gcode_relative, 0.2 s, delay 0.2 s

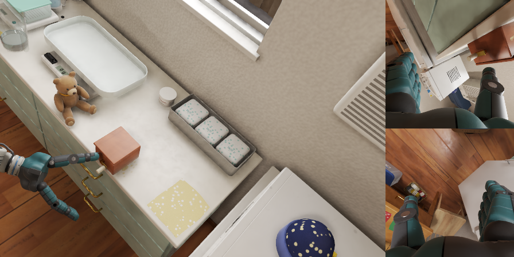R 661 -242 968, 0 0 -100, 0 100 0, 156, tips 0 -96 181, 43 93 184, 14 93 184, -14 93 184, -43 93 184. L 253 535 872, 95 -10 -29, 22 88 41, 156, tips 0 97 180, 43 -93 183, 14 -93 183, -14 -93 183, -43 -93 183. Camera 376 95 1820, 21 59 -78, 97 -3 24

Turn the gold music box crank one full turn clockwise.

T1 G91 G1 X0.9 Y1.3 Z-0.2
T2 G91 G1 X10.3 Y-8.2 Z-11.6
